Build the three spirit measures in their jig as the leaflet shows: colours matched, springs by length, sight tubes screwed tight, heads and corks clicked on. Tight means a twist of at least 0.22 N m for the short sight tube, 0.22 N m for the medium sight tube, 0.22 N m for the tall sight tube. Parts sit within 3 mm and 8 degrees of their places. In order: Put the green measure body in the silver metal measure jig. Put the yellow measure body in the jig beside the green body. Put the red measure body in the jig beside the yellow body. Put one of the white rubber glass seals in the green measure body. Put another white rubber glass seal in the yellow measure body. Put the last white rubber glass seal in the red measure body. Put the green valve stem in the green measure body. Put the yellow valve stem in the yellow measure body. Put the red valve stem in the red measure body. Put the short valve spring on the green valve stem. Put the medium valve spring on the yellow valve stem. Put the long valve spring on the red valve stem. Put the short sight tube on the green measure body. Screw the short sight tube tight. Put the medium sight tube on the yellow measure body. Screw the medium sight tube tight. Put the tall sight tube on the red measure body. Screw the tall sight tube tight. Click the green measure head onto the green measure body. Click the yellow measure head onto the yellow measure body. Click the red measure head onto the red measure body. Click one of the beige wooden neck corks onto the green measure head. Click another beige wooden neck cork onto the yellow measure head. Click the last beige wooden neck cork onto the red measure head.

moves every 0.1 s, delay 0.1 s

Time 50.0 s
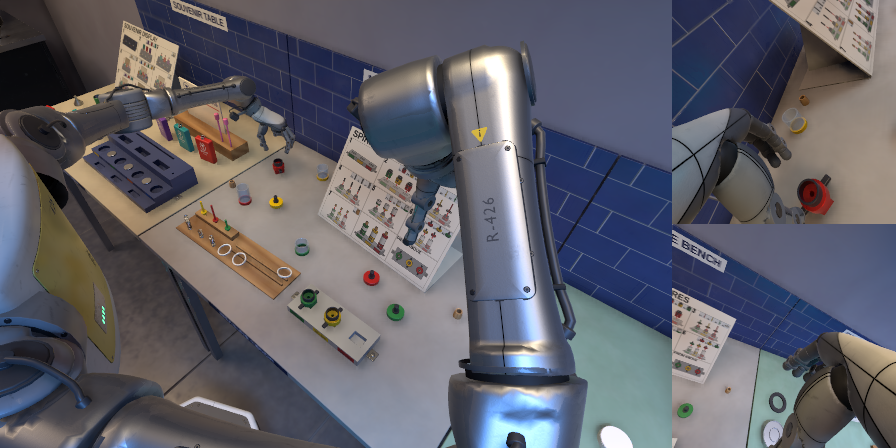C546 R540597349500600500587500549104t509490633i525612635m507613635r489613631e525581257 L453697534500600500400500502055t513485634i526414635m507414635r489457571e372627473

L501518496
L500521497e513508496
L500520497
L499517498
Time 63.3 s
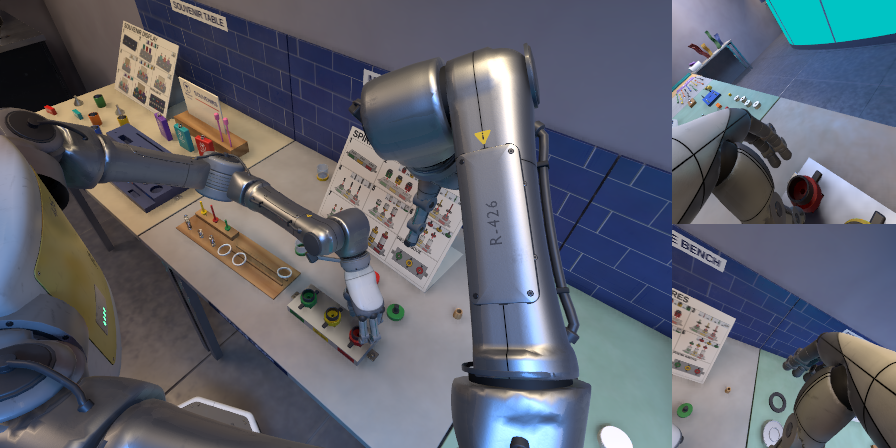C546 R540597349500600500587500549104t509490633i525612635m507613635r489613631e525581257 L516699367500600498459502591054t513484634i526414635m507414635r489456571e433648436

hold
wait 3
Lt500501501i499498501m500502499
Lt499508502i497490502m499516492
Lt497517501i494482501m498531475
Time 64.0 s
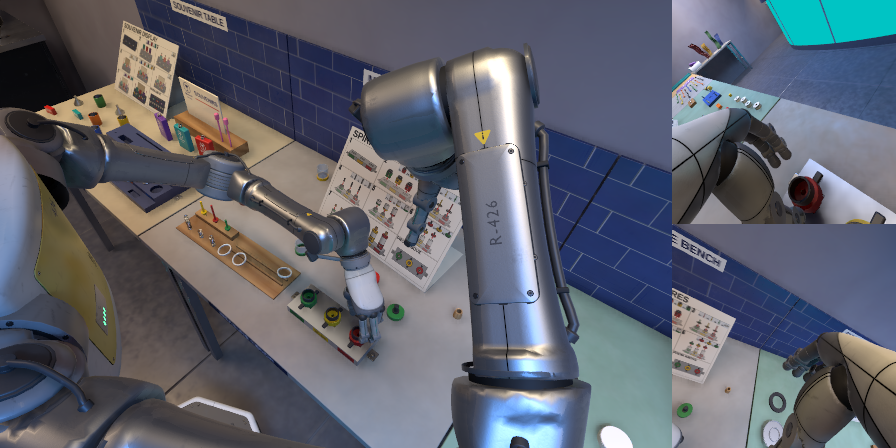C546 R540597349500600500587500549104t509490633i525612635m507613635r489613631e525581257 L516699367499600498459502591055t513485634i525412636m507416634r489456571e433648436

Lt497521499i493482499m499533457
Lt498517497i494486497m502520458
Lt499509498m501507477
Lm501502492
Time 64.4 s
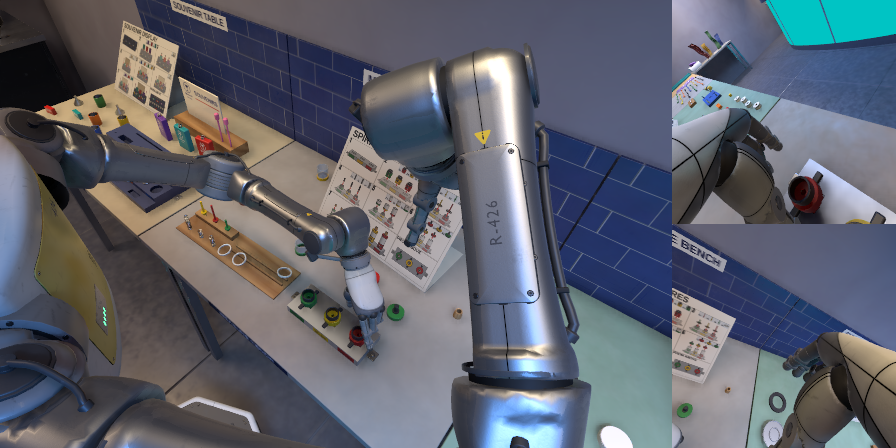C546 R540597349500600500587500549104t509490633i525612635m507613635r489613631e525581257 L516699367499600498459502591071t509509633i517390635m506452586r489456571e433648436

Lm500500496
Li499504501
L498499504500497500500t500496501i499508501
L498499511500493500500t501493501i500511501
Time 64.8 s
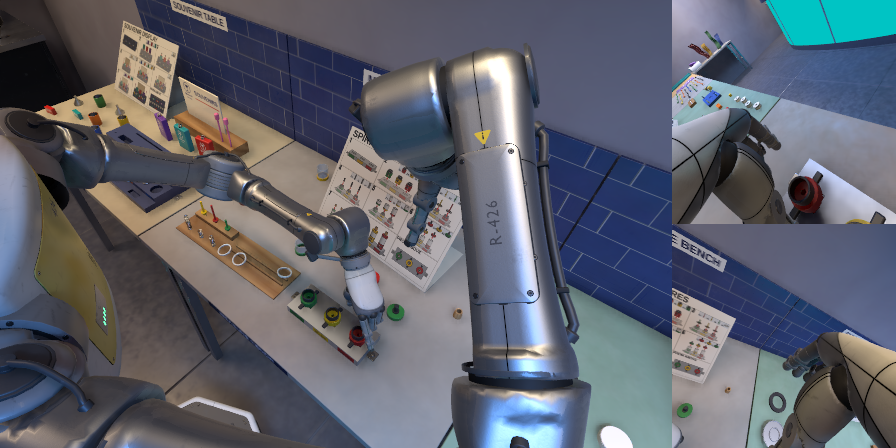C546 R540597349500600500587500549104t509490633i525612635m507613635r489613631e525581257 L516699367499600498459502591072t509510633i516391635m507453581r489456571e433648436

L497498519500489500500t501490500i500510500
L496498525500485500500t502490500i500510499
L496498529500482500500t502491500i500510495
L495499530500481500500t502490497i500510492
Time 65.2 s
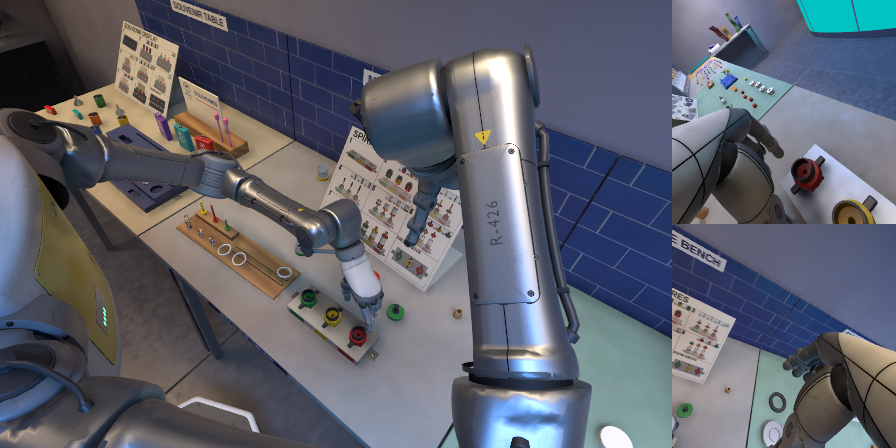C546 R540597349500600500587500549104t509490633i525612635m507613635r489613631e525581257 L516699375499600498444501583052t511498634i516406635m507453581r489456571e428650440

L495499530500481500500t502490493i500504495
L496499530501481499500t502492493i500504495
L496498529501481499500t501496495
L496498530501481500500t500497498i500501500
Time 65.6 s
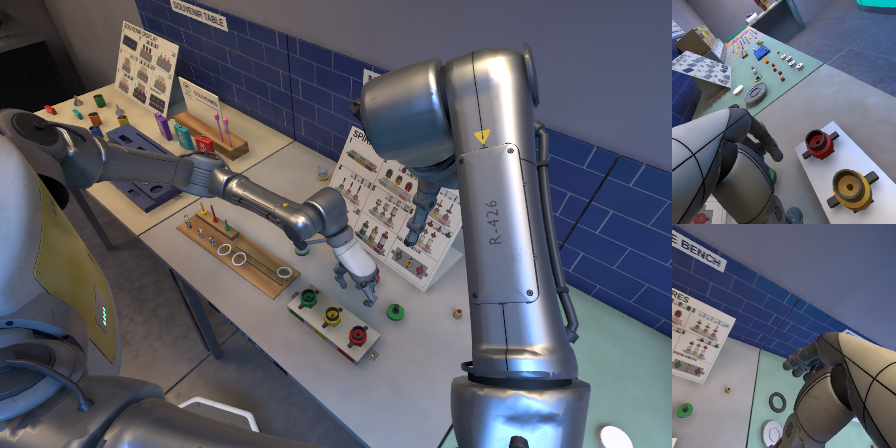C546 R540597349500600500587500549104t509490633i525612635m507613635r489613631e525581257 L514698387500600498423501564035t513486627i516415627m507453581r489456571e419653444

L496498530500482500500t500494500i500505500m500500498r500500499
L496499530500482500500t500500499i500500499m500500499r500501500
L496499530501481500500t500499500i500501499
L496499530501481500500t500495499i501504499m500500498r500500498
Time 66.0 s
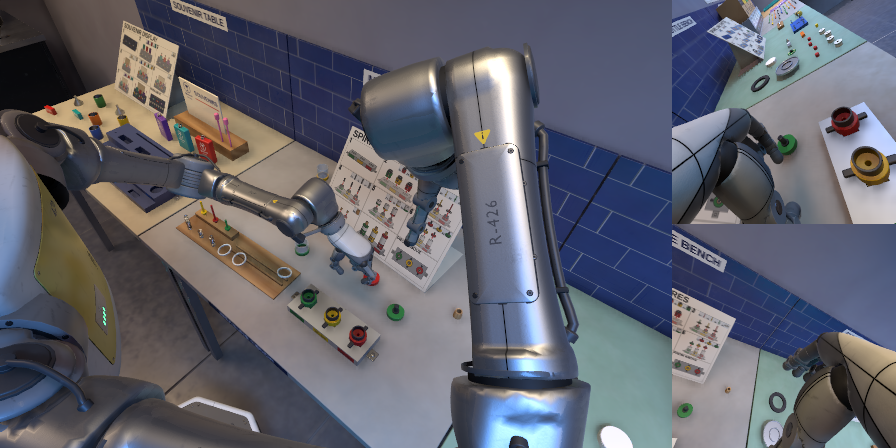C546 R540597349500600500587500549104t509490633i525612635m507613635r489613631e525581257 L513698400500600498409501541031t514483626i516417626m507453579r489457571e411656446

L496499530501481500500t500500499i500499500m500500501r500499500
L496498530501481500500r500500501
L496499529501482500500
L496499528501482500500
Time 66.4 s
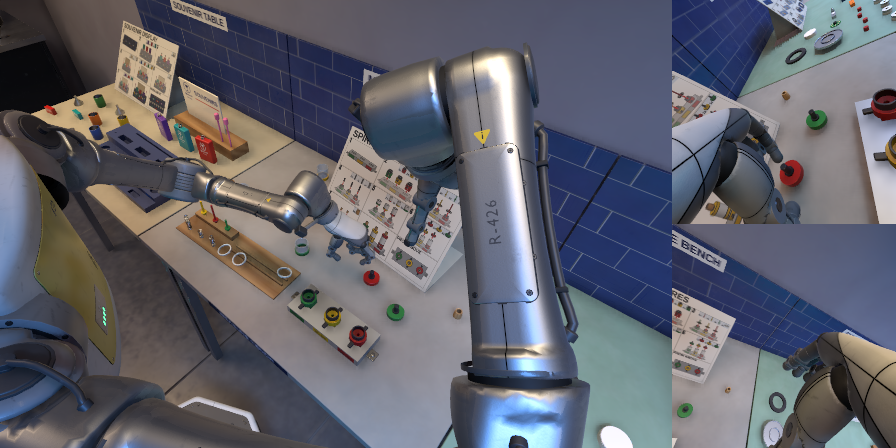C546 R540597349500600500587500549104t509490633i525612635m507613635r489613631e525581257 L512697412501600498401501515031t514482625i516416626m507453580r489457571e405660446

L497499523501485500500
L498498517501489500500
L498499509501494500500
hold
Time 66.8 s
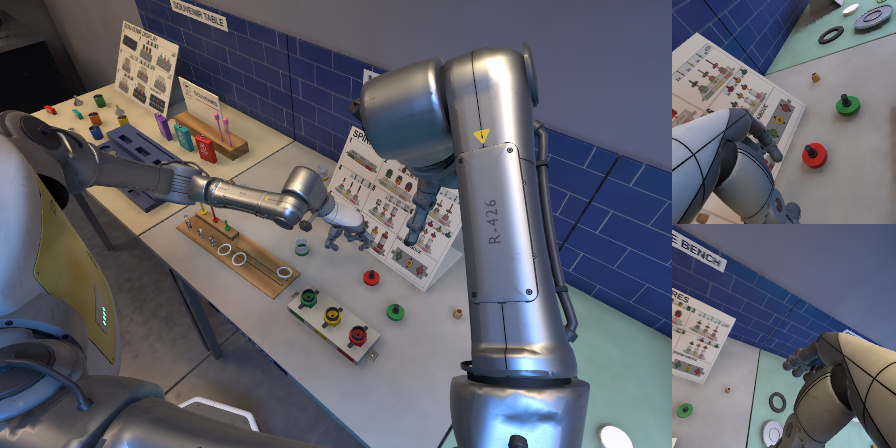C546 R540597349500600500587500549104t509490633i525612635m507613635r489613631e525581257 L512697421501600499400501496032t514483625i516416626m507453580r489457571e402662445

L499499500
L499499500
hold
hold
hold
L499499499
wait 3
B499497504
B496490511
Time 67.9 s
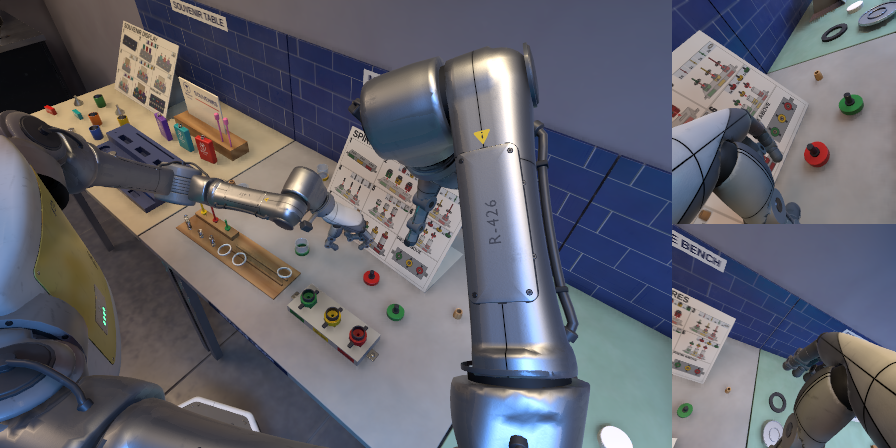C546 R540597349500600500587500549104t509490633i525612635m507613635r489613631e525581257 L512697421501600500400501495032t514483625i516416626m507453580r489457571e402662445

B493479522
B489469533
L500498496 B487460543
B484452551
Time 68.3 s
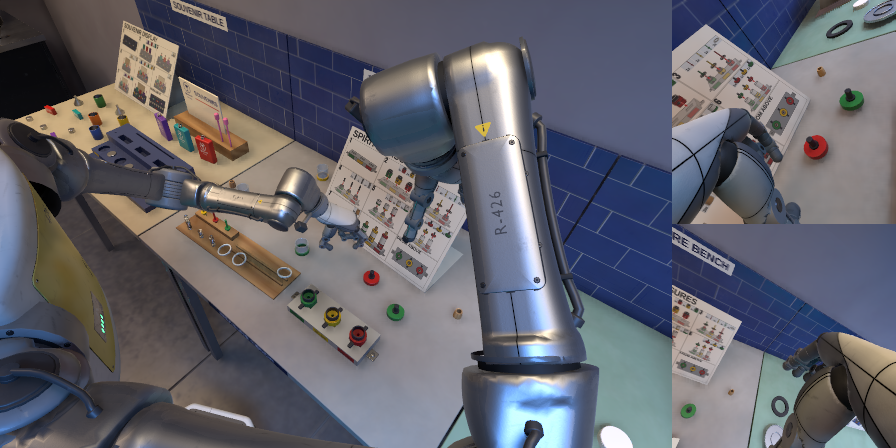C546 R539597351500600499584500554104t509490633i525612635m507613635r489613631e530581257 L507698422501600499401501490032t514483625i516416626m507453580r489457571e396662438

B483445559
B481439565
B480434570
B480432572
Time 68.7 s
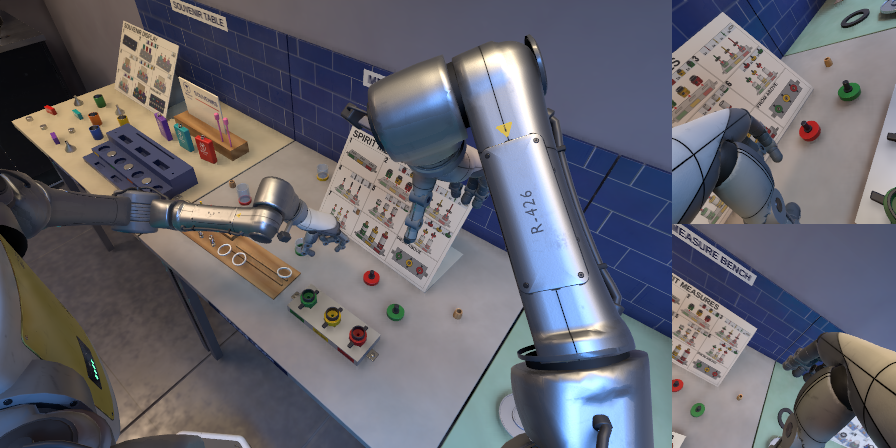C546 R538597353500600500575500567104t509490633i525612635m507613635r489613631e543581260 L494697417501600500404501474032t514483625i516416626m507453580r489457571e383662416

B480431573
B480432572
B480434570
B481439566
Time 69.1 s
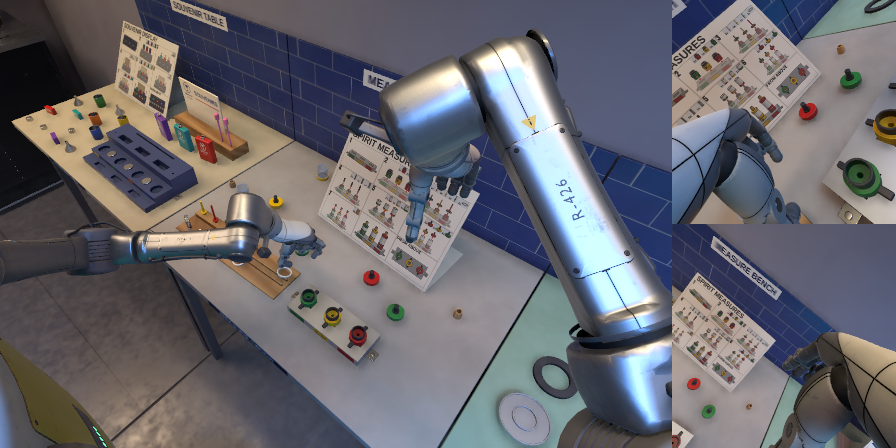C546 R536597355500600500559500581104t509490633i525612635m507613635r489613631e560581266 L480697409501600500411501454032t514483625i516416626m507453580r489457571e371662385

B482444560
B485451552
B487459543
B489469534
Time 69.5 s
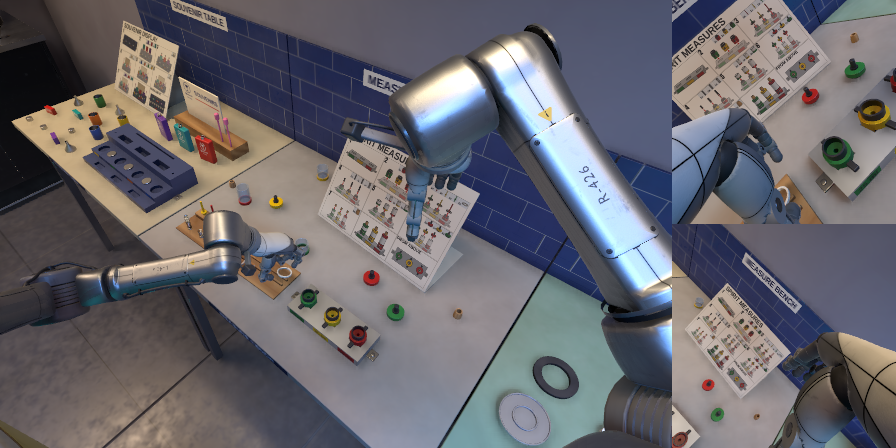C546 R534597357500600500544500590104t509490633i525612635m507613635r489613631e573581273 L469697401501600500420501439032t514483625i516416626m507453580r489457571e366662358

B492479524
B496489513
hold
hold
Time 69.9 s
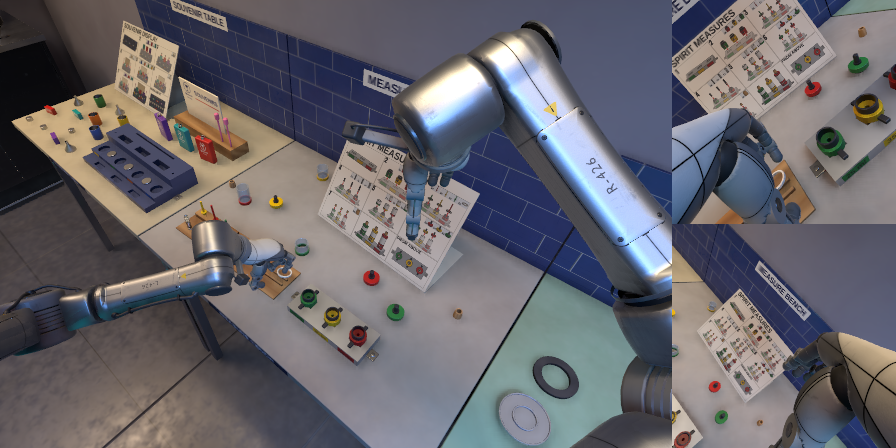C546 R532597358500600500538500593104t509490633i525612635m507613635r489613631e578581278 L465697397501600500425501434032t514483625i516416626m507453580r489457571e364662346

hold
hold
hold
hold
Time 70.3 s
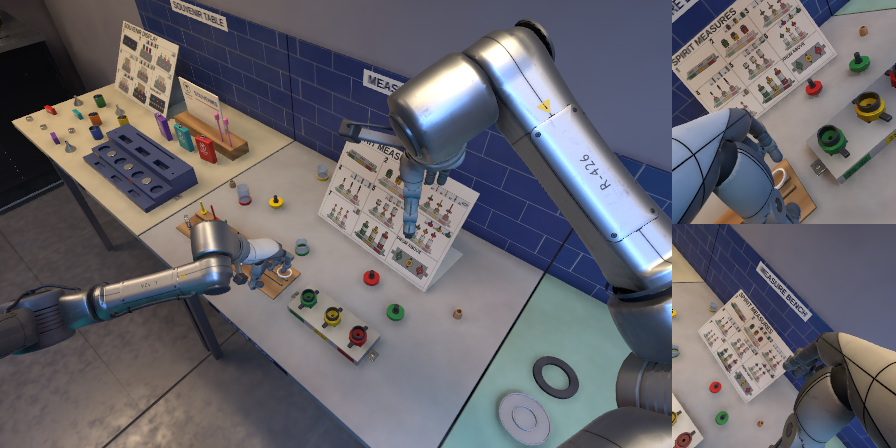C546 R532597359500600500537500593104t509490633i525612635m507613635r489613631e578581277 L464697397501600500425501434032t514483625i516416626m507453580r489457571e365662346

hold
hold
L494499504500496500500
L489498509500492500500
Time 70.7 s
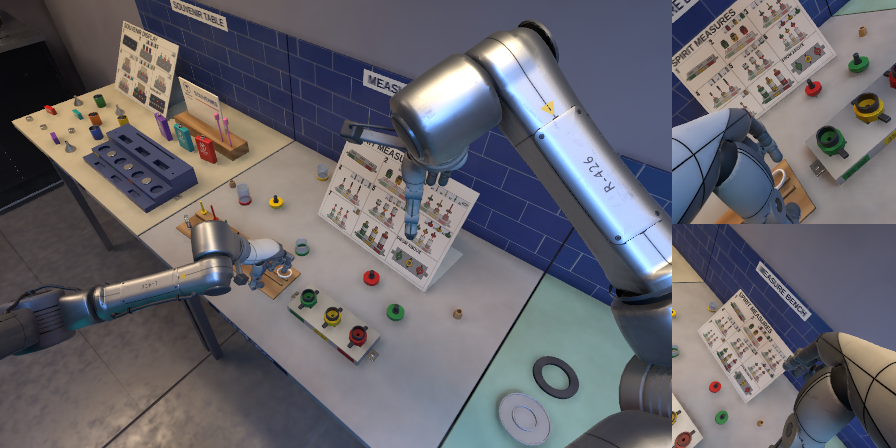C546 R532597358500600500538500593104t509490633i525612635m507613635r489613631e578581277 L465697397501600500425501434032t514483625i516416626m507453580r489457571e365662346

L484498514500487500500
L480498517500484500500
L478499520500482500500
L477499521500482500500
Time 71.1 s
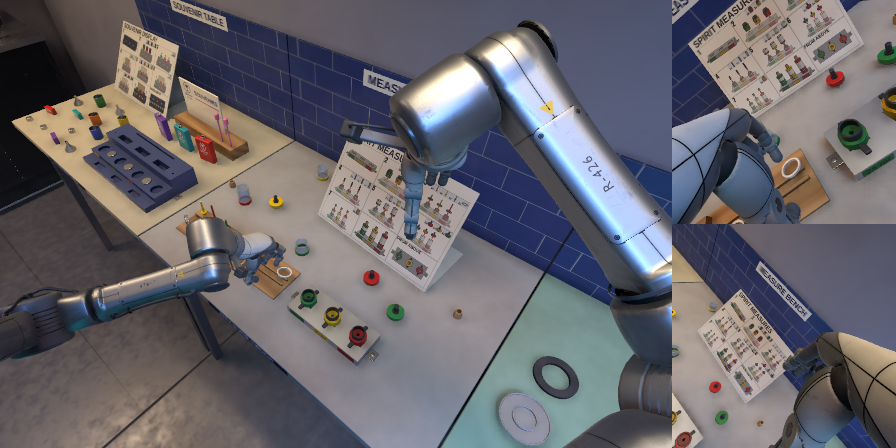C546 R532597358500600500538500593104t509490633i525612635m507613635r489613631e578581277 L459697403501600500437501422032t514483625i516416626m507453580r489457571e364663345

L476499521500481501500
L476499521501481501500
L477498521501481501500
L477498521501481500500
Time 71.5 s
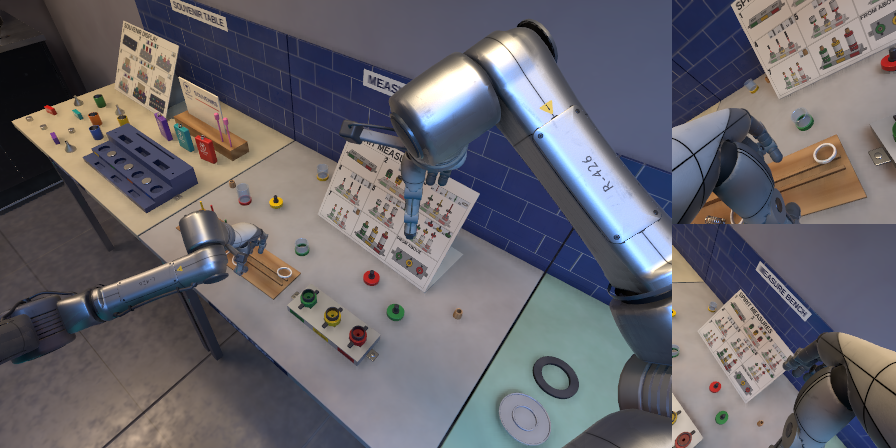C546 R532597359500600500538500593104t509490633i525612635m507613635r489613631e578581277 L450697412501600500460500408032t514483625i516416626m507453580r489457571e364664343

L477498522500481500500
L477499521500481501500
L477498521500482501500e507495507
L477498521501482501500
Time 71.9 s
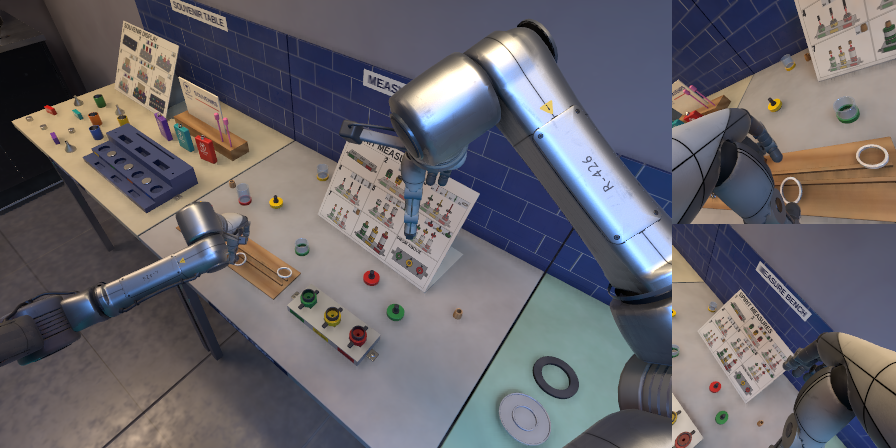C546 R532597358500600500538500593104t509490633i525612635m507613635r489613631e578581277 L440696421501600500486500401032t514483625i516416626m507453580r489457571e366665344

L476498522501481501500
L477498521500481500500
L477497521500481501500
L478500521500482501500
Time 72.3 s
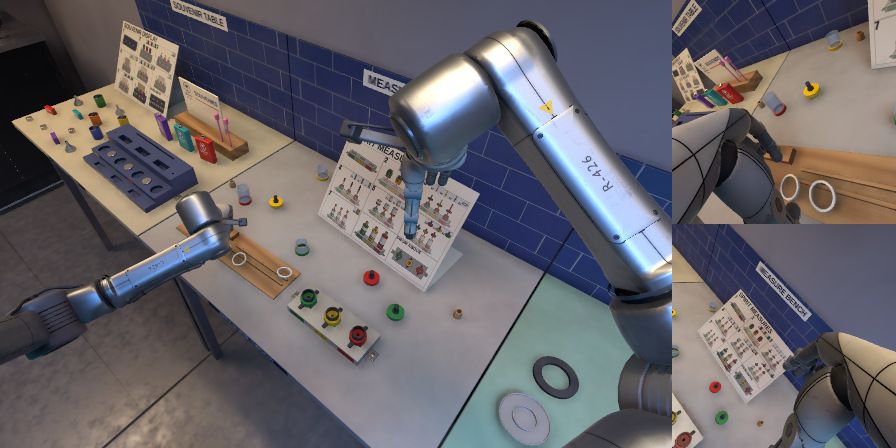C546 R532597359500600500538500593104t509490633i525612635m507613635r489613631e578581277 L431696430501600500512500401032t514483625i516416626m507453580r489457571e369663346

L480509518501484501500
L484517514501487501500
L490522508501492500500
L496521502
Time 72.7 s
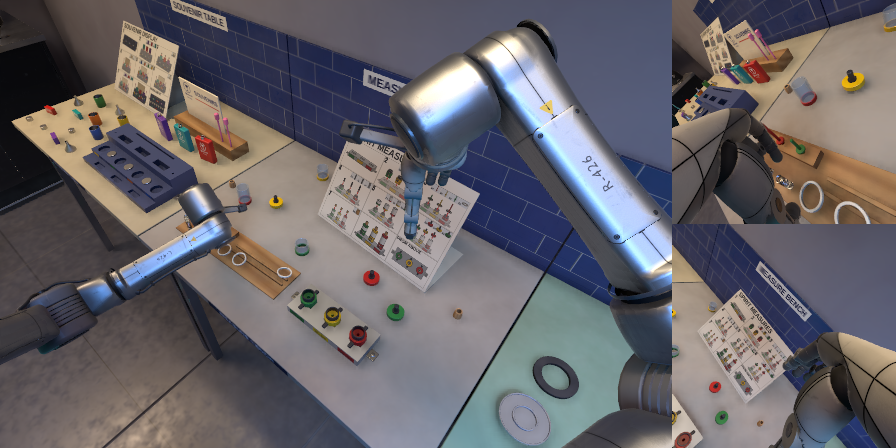C546 R532597359500600500538500593104t509490633i525612635m507613635r489613631e578581277 L423700438500600500535500406032t514483625i516416626m507453580r489457571e373662348

L499514498
hold
hold
hold
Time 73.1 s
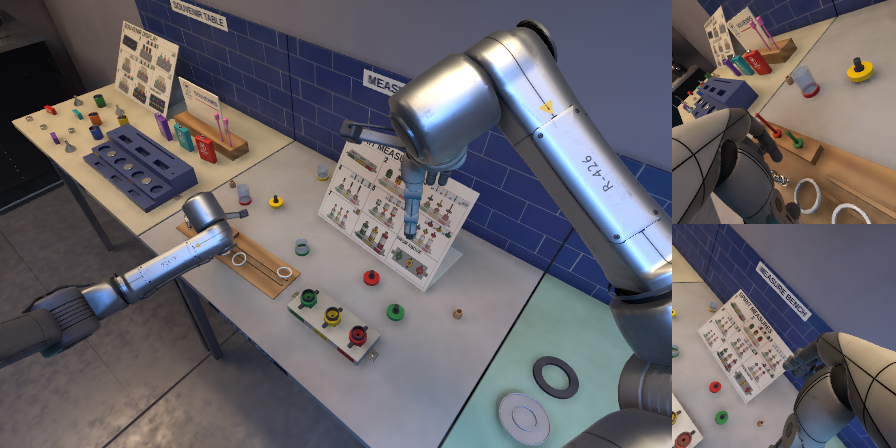C546 R532597358500600500538500593104t509490633i525612635m507613635r489613631e578581277 L422706439500600500537500407032t514483625i516416626m507453580r489457571e374663346

hold
L500507499
L501515499e505500501
L502521498e506501500
L501520499e506501500
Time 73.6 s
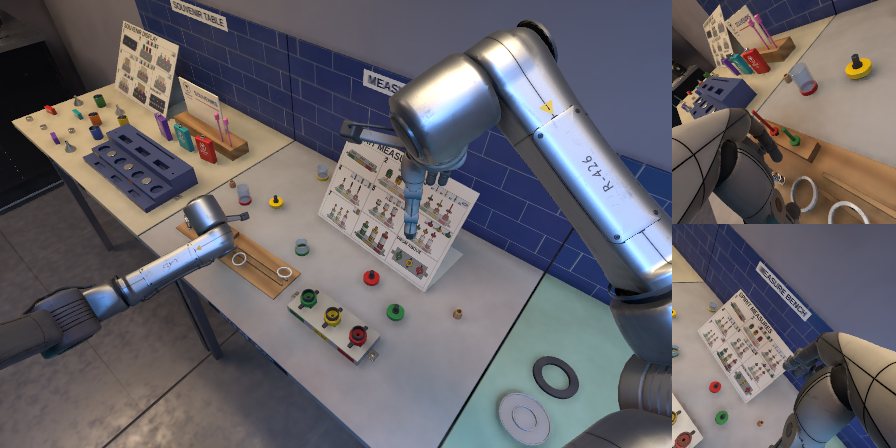C546 R532597358500600500538500593104t509490633i525612635m507613635r489613631e578581277 L423709439500600500537500407032t514483625i516416626m507453580r489457571e375664346

L500519499500500500500
L499515499
L499509499
hold
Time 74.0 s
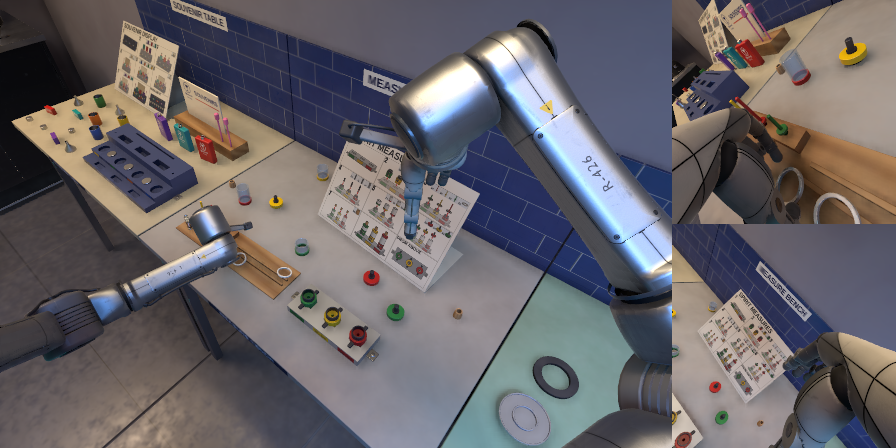C546 R532597359500600500538500593104t509490633i525612635m507613635r489613631e578581277 L423717439500600500537500407032t514483625i516416626m507453580r489457571e376665345

L500501498
hold
hold
L499500499
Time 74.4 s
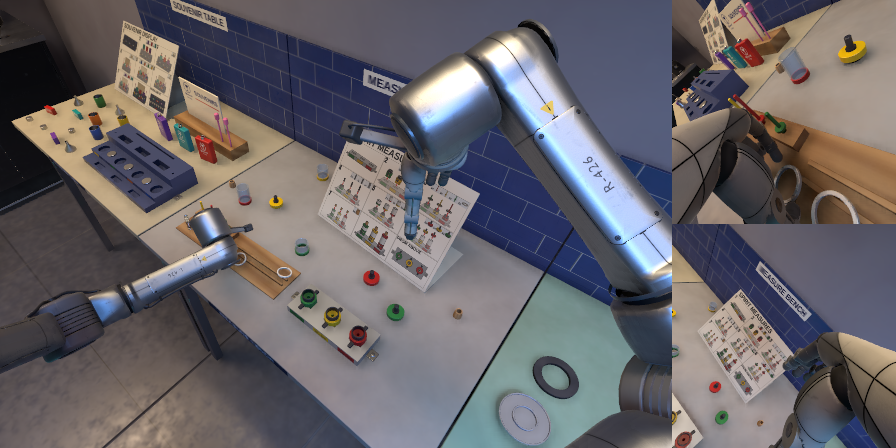C546 R532597358500600500538500593104t509490633i525612635m507613635r489613631e578581277 L423718439500600500537501407032t514483625i516416626m507453580r489457571e376665345

hold
Lr500499500
hold
hold
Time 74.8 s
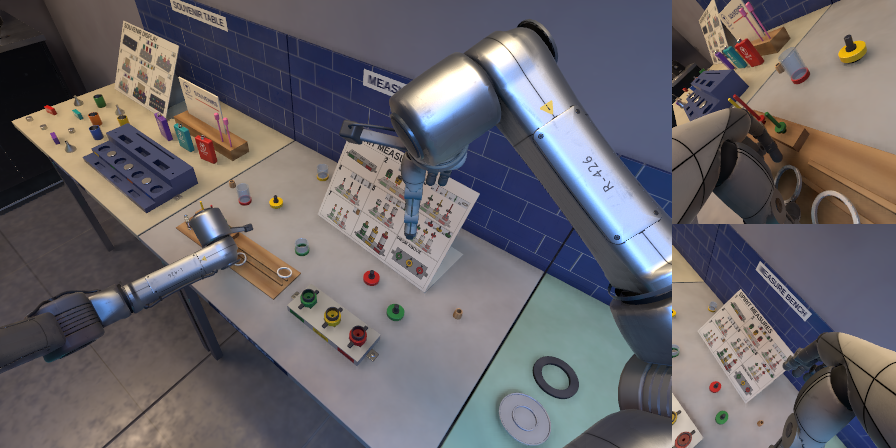C546 R532597358500600500538500593104t509490633i525612635m507613635r489613631e578581277 L423717439500600500537500407032t514483625i516416626m507453580r489456571e376665345

hold
Lt501497498i500503498
Lt501496498i500504498r500501500
Li501504498
Li500503499
Lt500499499i500505500
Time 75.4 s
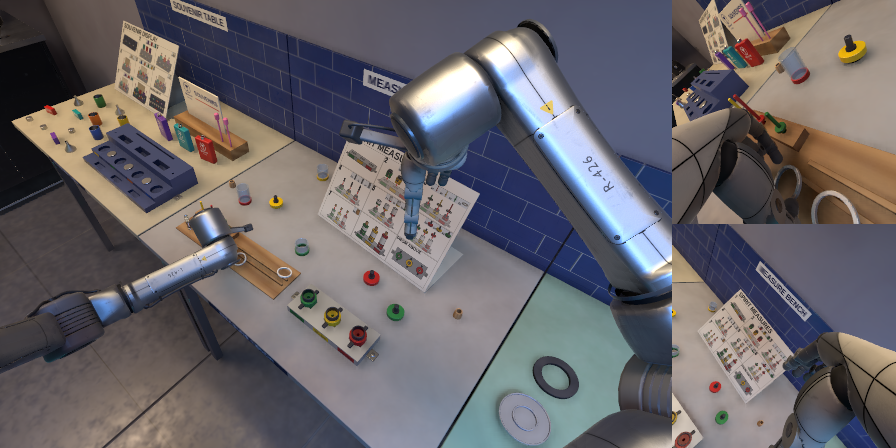C546 R532597358500600500538500593104t509490633i525612635m507613635r489613631e578581277 L423717439500600500537500407026t515479623i517420623m507453580r489457571e376665345

Lt500498499i500505500
Li500505501
Lt501496500i501505500
Lt501496500i501505500
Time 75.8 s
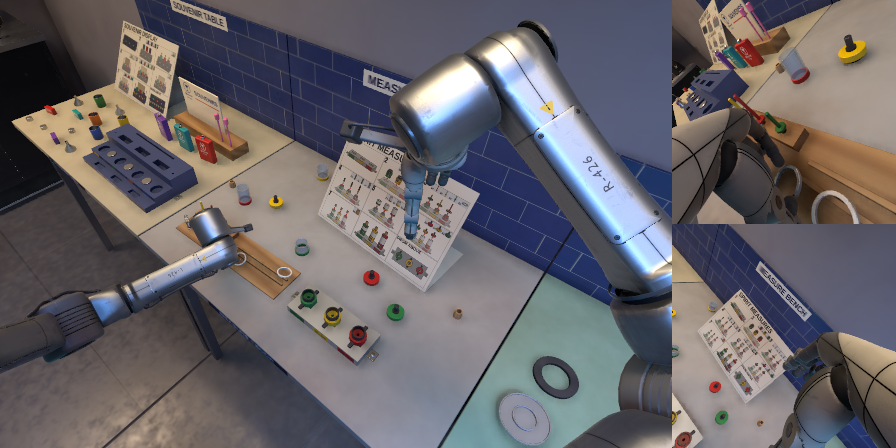C546 R532597358500600500538500593104t509490633i525612635m507613635r489613631e578581277 L423717439500600500537500407022t515477622i517426624m507453580r489457571e376665345

Lt501496501i501506500
Lt500499500i500503499
Lt500496499i500506497m500500497r500499498
Li501505497r500500497
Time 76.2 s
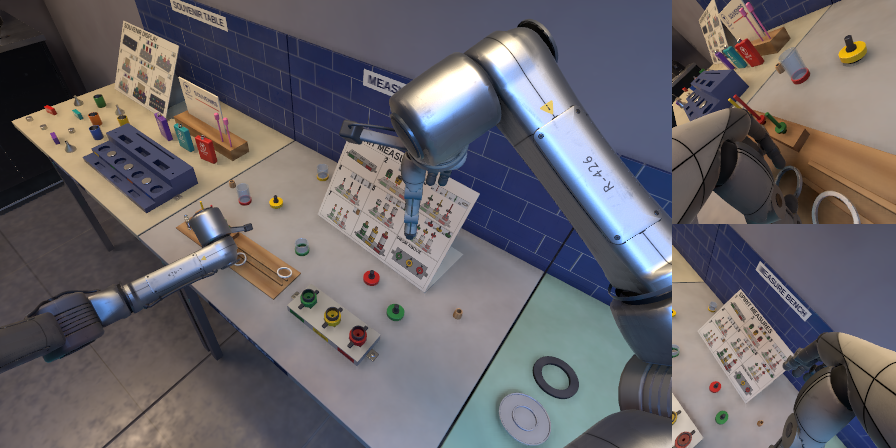C546 R532597358500600500538500593104t509490633i525612635m507613635r489613631e578581277 L423717439500600500537500407020t515476622i518428624m507453580r489457571e376665345

Lt501494499i501506498m500500496r500500497
Lm500500497r500500497
L500500499m500500497r500500497
Lm500500497r500500497
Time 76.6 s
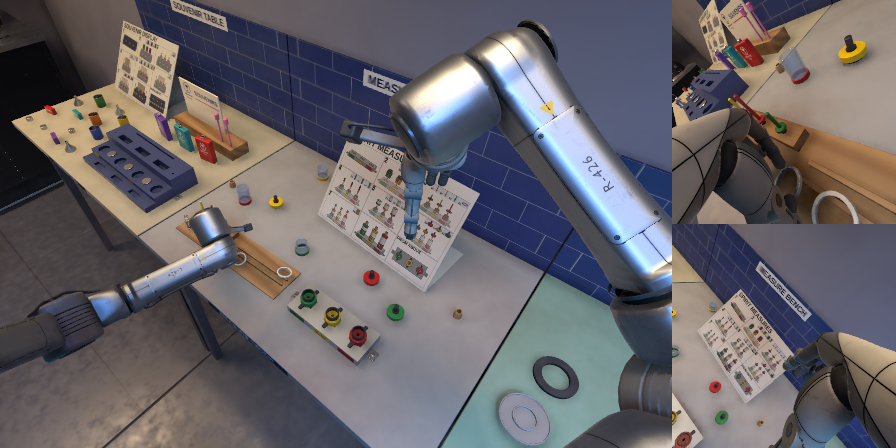C546 R532597358500600500538500593104t509490633i525612635m507613635r489613631e578581277 L423717439500600500537500407019t515476622i518429623m507453575r489456567e376665345

hold
L499496499t500496499i501504499m500500497r500499498
L499489499t500496499i501504499m500500497r500499498
L499484499t500496500i500504500m500500497r500499497
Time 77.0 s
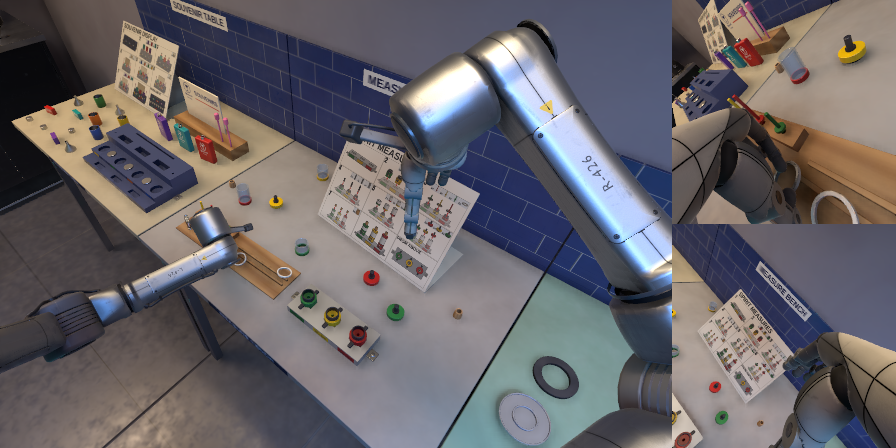C546 R532597359500600500538500593104t509490633i525612635m507613635r489613631e578581277 L423717439500600500537500407009t516470621i519435622m507453572r489456564e376665345

L499483499t500497500i500503500m500499497
L499487499t500501501i499498502m500500510r500501508
Lt500498501i500501502
Li500502502
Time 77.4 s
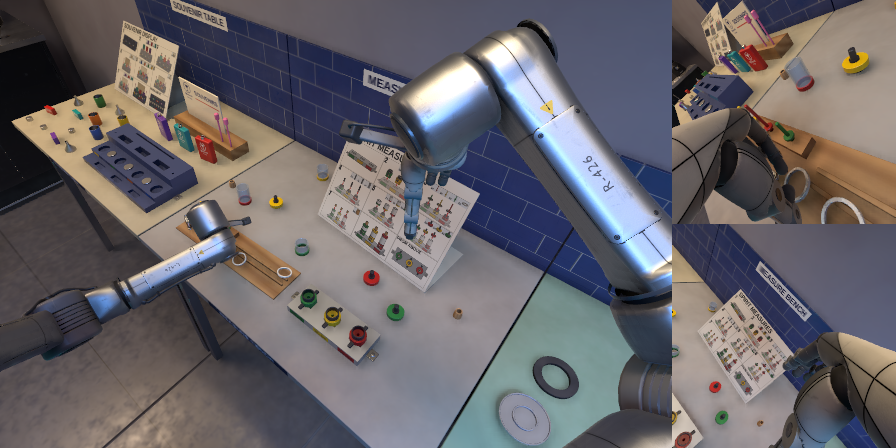C546 R532597358500600500538500593104t509490633i525612635m507613635r489613631e578581277 L423711439500600500537500407006t517467621i519436623m507453575r490457567e375664346

Lt500496501i500504501
Lt501496501i501505500r500500501
Lt501495500i501506499
Lt501494500
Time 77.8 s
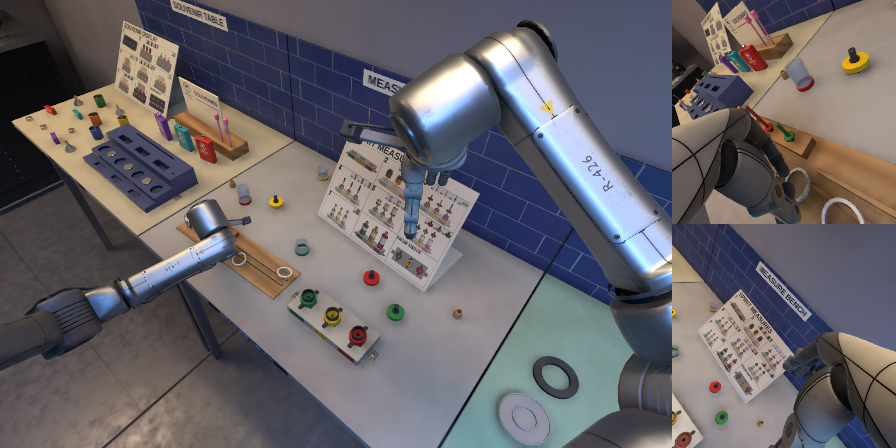C546 R532597359500600500538500593104t509490633i525612635m507613635r489613631e578581277 L423711439500600500537500407000t517463623i519441624m507453580r489457571e375664346

L499500500500498500500t500501500i499494500
L498501504500493500500t499506500i498488500
L498501505500492500500t498510500i498486500
L499501503500495500500t498511500i498488500
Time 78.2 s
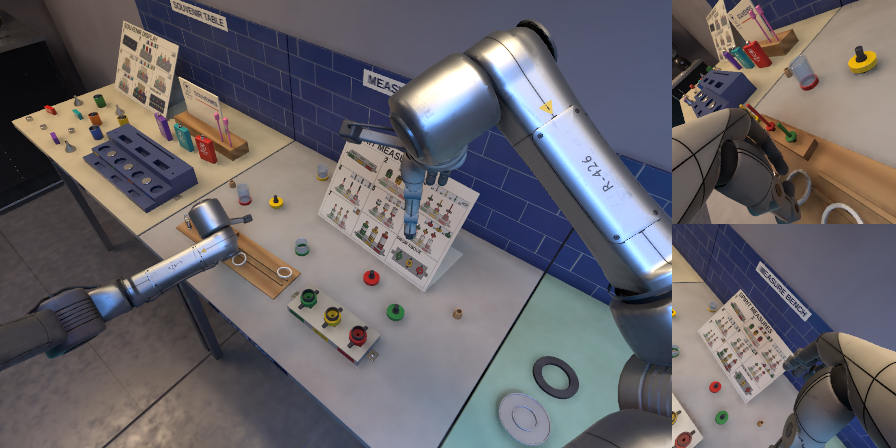C546 R532597358500600500538500593104t509490633i525612635m507613635r489613631e578581277 L423712440500600500543500410004t517464622i519435624m507453580r489457571e377664346

Lt498511500i498489500
Lt498511500i499490500
Lt498511502i499490502
hold
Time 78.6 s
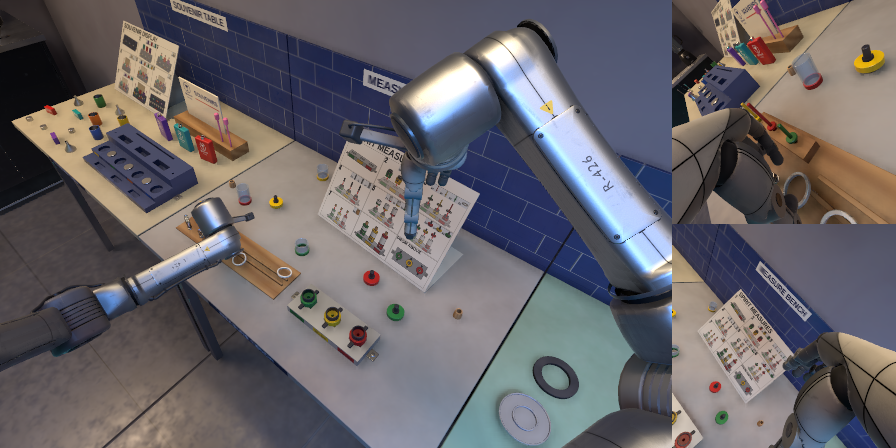C546 R532597358500600500538500593104t509490633i525612635m507613635r489613631e578581277 L423712441500600500545500411025t515478623i517420624m507453580r489457571e379663347

L499501499t499504501
L499507499
L500512499
L500512499
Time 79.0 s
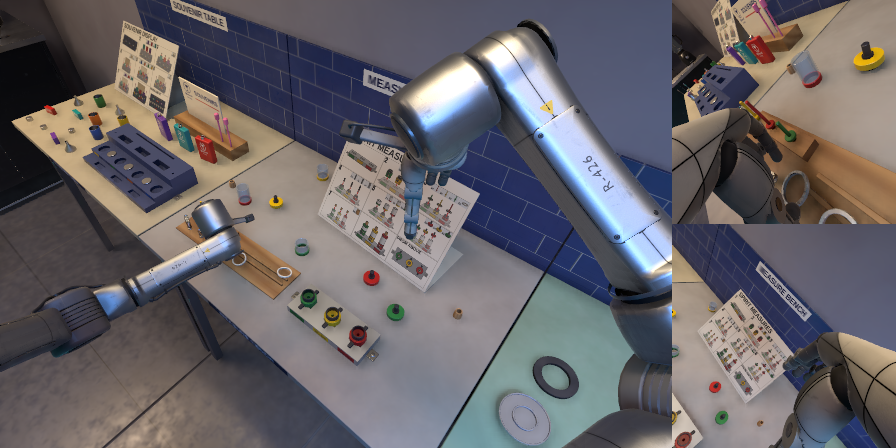C546 R532597359500600500538500593104t509490633i525612635m507613635r489613631e578581277 L423714441500600500545500411033t514483624i516415626m507453580r489457571e379663347

L500509499
L499507499
L499504499
L499504498500500500500
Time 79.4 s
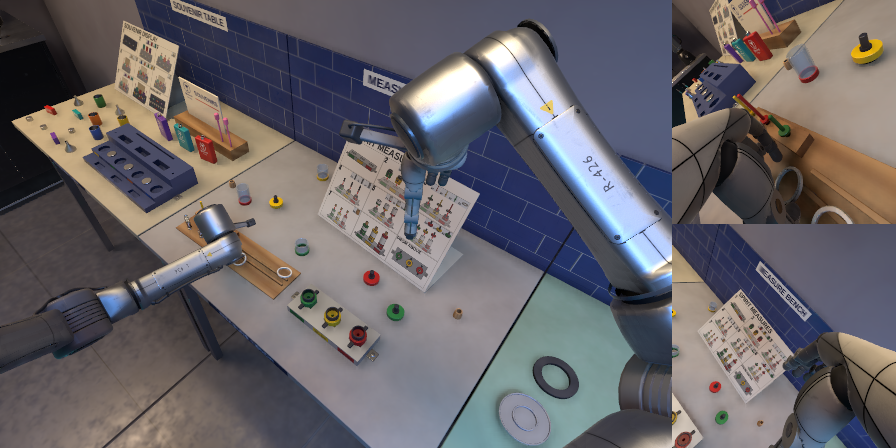C546 R532597358500600500538500593104t509490633i525612635m507613635r489613631e578581277 L423717441500600500545500411033t514483624i516415626m507453580r490457571e380664346

hold
hold
L500501498t500497498i500503498
L500499497t500497500i500503500m500500499r500500499
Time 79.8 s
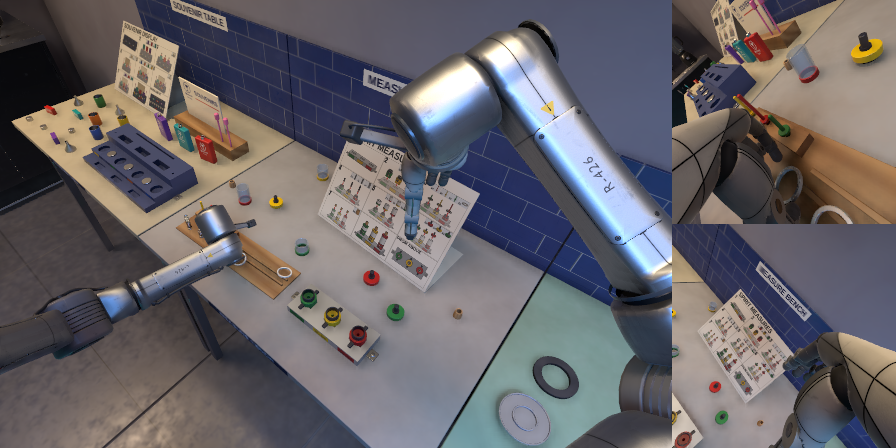C546 R532597358500600500538500593104t509490633i525612635m507613635r489613631e578581277 L423718441499600501545501411033t514483624i516415626m507453580r489457571e380664346

L499500498t500494500i501506499m500500496r500500497
L499502498t500495500r500500497
Lt500496499m500500497r500500497
L500503498t500503498i500497499m500500503r500500502
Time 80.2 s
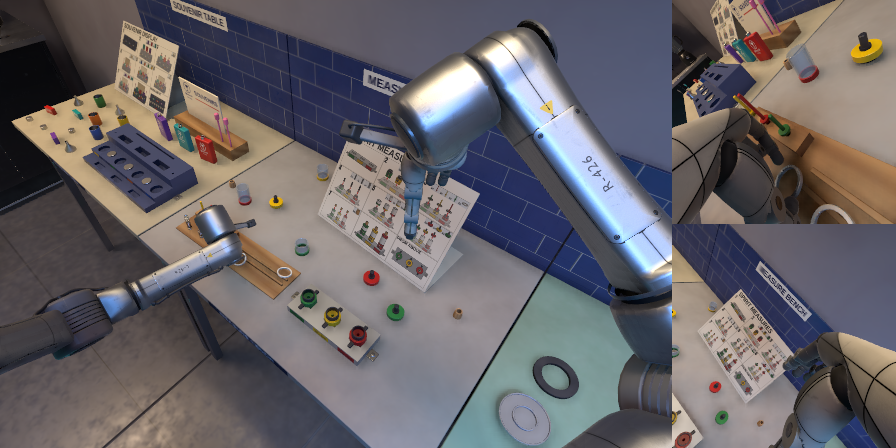C546 R532597358500600500538500593104t509490633i525612635m507613635r489613631e578581277 L423717441499600500545501411024t515477623i517422624m507453576r490456569e380664346

Li499496499m500500504
L499503499r500500503
Lr499500503
hold
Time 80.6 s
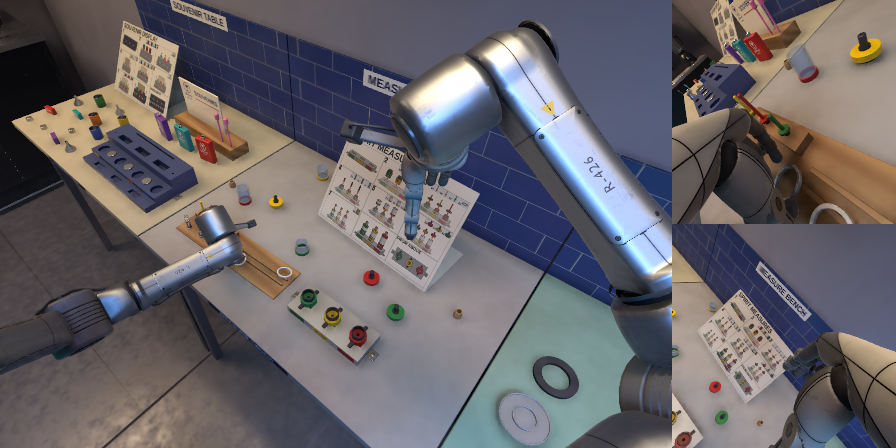C546 R532597358500600500538500593104t509490633i525612635m507613635r489613631e578581277 L423718441499600501545501411029t515480622i516418623m507453580r490457571e380664346

hold
L499492499
L499480499r500499500e495495506
L499468500
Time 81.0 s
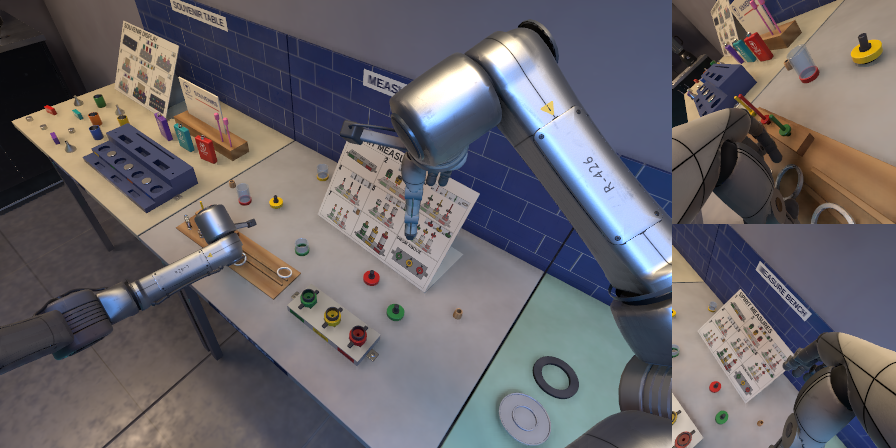C546 R532597358500600500538500593104t509490633i525612635m507613635r489613631e578581277 L423716440499600500545501411029t515481622i516418623m507453580r489457573e380664346

L499464498500501499500r501500499
L500468496500507500500
L500477494499514500500r500500499
L500486494499518500500
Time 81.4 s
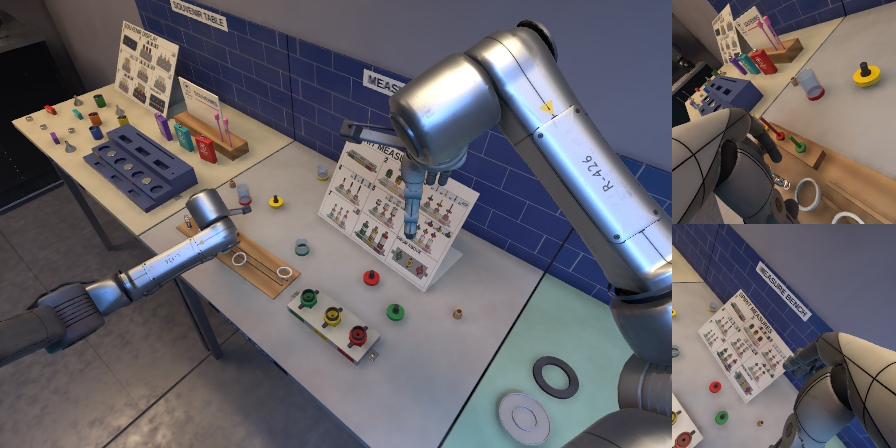C546 R532597358500600500538500593104t509490633i525612635m507613635r489613631e578581277 L423703440500600501539501408029t515481622i516418623m507453580r489456572e376662348

L500492494500519500500
L500496494500519500500
L501497494500519499500
L500497494500520499500e479494501
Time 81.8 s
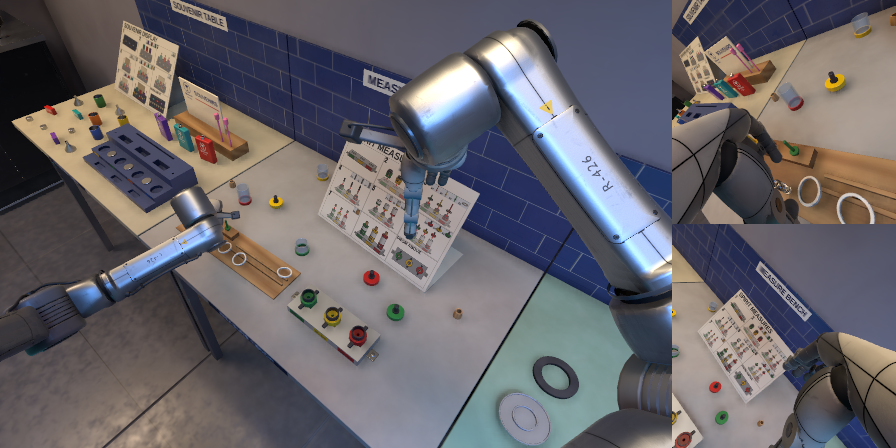C546 R532597359500600500538500593104t509490633i525612635m507613635r489613631e578581277 L423700438499600500513501401029t515481622i516418623m507453580r489456572e368662347

L500497493500520500500
L500496493499520500500
L501497493499519499500
L501498494500519499500
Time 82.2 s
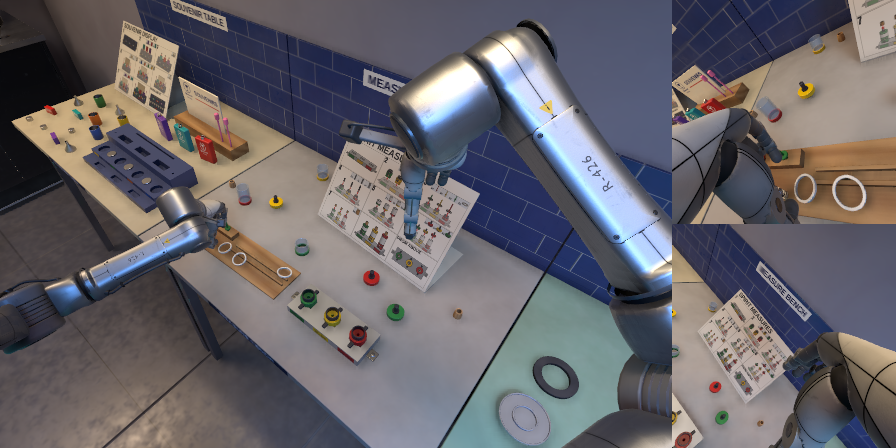C546 R532597358500600500538500593104t509490633i525612635m507613635r489613631e578581277 L424699435499600500485500401029t515481622i516418623m507453580r489456572e359660347

L501499494500519499500
L500498494500520499500
L500497494500520499500
L500498493499519499500
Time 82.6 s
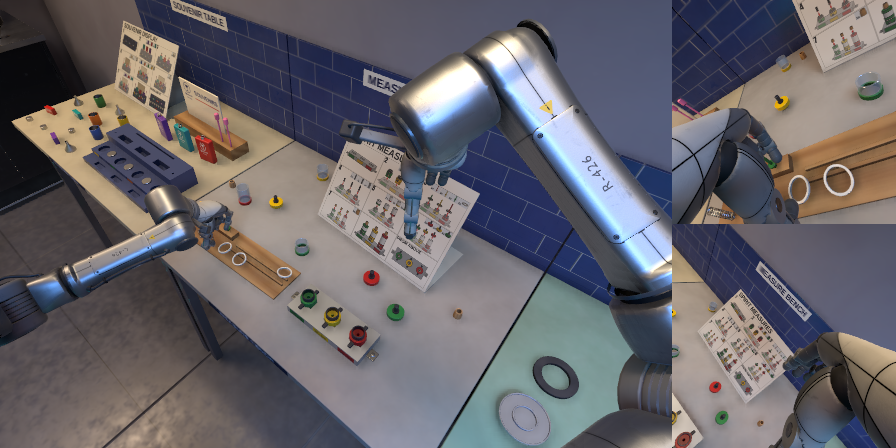C546 R532597359500600500538500593104t509490633i525612635m507613635r489613631e578581277 L424699433499600501458500409029t515481622i516418623m507453580r489456572e352657347

L501498493499519500500
L501498494500520500500
L501498494500520499500
L500498494500519499500
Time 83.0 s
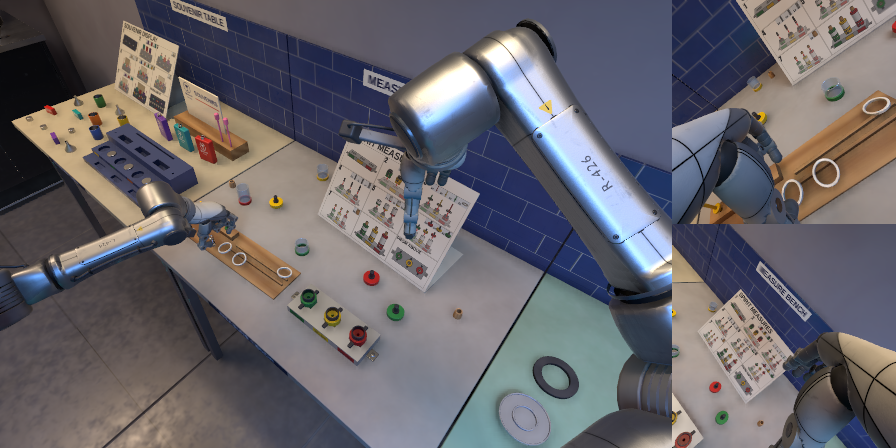C546 R532597359500600500538500593104t509490633i525612635m507613635r489613631e578581277 L425699430499600501434500425029t515481622i516418623m507453580r489456572e346652349

L500498494499519499500
L501497494499519500500
L501497494500518500500
L501498495500514499500
